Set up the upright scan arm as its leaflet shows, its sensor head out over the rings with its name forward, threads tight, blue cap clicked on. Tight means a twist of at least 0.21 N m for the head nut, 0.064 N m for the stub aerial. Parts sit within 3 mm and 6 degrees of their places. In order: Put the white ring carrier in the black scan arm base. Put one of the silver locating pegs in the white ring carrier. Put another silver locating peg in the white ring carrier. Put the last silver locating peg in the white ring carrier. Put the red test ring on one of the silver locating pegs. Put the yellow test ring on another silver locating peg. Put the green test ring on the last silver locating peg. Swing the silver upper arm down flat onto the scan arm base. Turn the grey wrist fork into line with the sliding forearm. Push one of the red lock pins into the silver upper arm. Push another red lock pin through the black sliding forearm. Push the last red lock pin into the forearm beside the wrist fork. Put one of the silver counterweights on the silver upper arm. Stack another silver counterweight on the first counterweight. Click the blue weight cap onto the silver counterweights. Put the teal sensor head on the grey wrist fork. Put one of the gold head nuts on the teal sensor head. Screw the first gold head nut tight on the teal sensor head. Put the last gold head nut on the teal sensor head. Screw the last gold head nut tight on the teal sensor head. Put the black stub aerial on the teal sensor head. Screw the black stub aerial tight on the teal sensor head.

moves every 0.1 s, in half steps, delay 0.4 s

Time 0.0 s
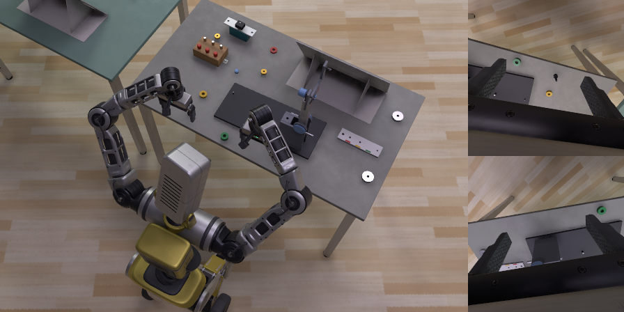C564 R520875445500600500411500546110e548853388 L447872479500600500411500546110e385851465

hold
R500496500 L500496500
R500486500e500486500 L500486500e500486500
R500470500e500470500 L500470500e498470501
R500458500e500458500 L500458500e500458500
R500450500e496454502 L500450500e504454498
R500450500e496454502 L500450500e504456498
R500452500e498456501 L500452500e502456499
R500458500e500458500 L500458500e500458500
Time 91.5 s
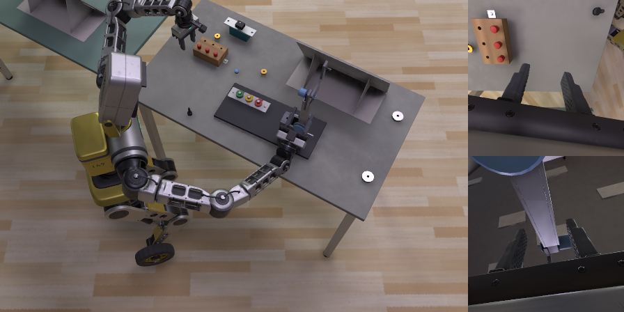C564 R565878487543457579412500548058e486887399 L451890574500600500432500427047e384858590

hold
R500500500500500500468
hold
hold
hold
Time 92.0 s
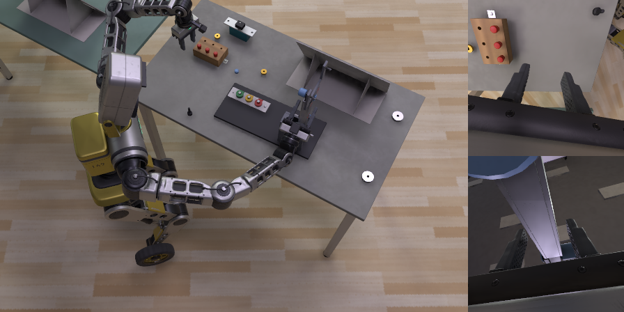C564 R567875491543457579412500548058e487885405 L451890574500600500432500427047e384858590

R500500500497502499500
R493502504494502492496
R482502509491500482505
R468504516487498473500
R458506523481498467500
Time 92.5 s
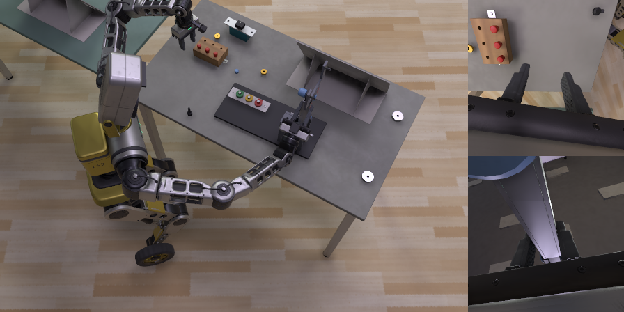C564 R567875491543457579412500548030e487885405 L451890574500600500432500427047e384858590

R454510525479498463500
R454514525479496463500
R456518524479498463500e501492497
R458522523478498464500
R462524521479498466500
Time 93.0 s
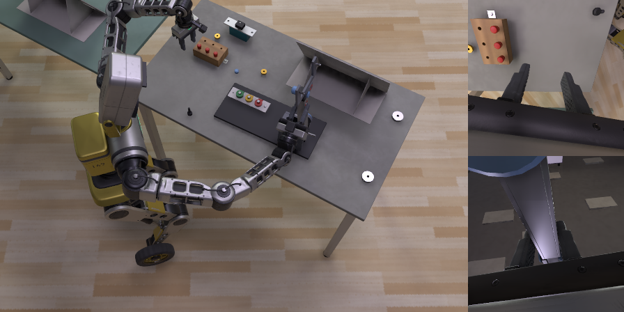C564 R562876494537458583415521548031e487885403 L451890574500600500432500427047e384858590

R463528521479498466500
R465532520479498466500
R467534519479498466500
R470536517479498466500
R472538516479500466500
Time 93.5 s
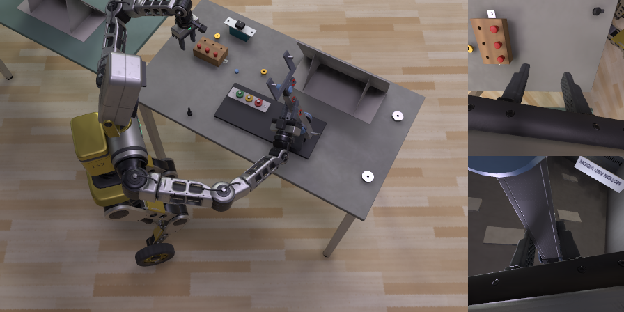C564 R553880499524463590427554542031e487884403 L451890574500600500432500427047e384858590

R476540514479500466500
R478542513478500464500
R481544512479500466500
R485546510479500466500
R488546508479500466500
